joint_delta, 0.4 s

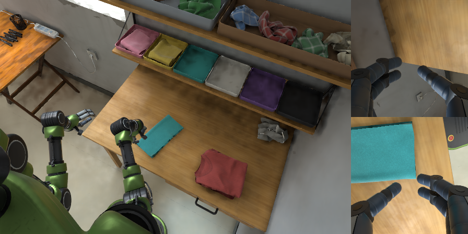R joints -45 18 80 -35 -78 -119, 497 115 873, 1 0 -100, -97 25 -1, 24, tips 0 -21 145, 12 20 147, -12 20 147. L joints 36 -14 127 6 -96 -56, 445 372 972, 81 -18 -57, -49 33 -80, 24, tips 0 21 145, 12 -20 146, -12 -20 147. Torso joints 687. Base. Camera 112 -300 2017, 45 22 -86, 46 -89 1

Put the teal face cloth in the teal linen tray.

R500499502500499500499t500500500i500500500m500500500 L501499502500499499501t500500500i500500500m500500500 B572458500
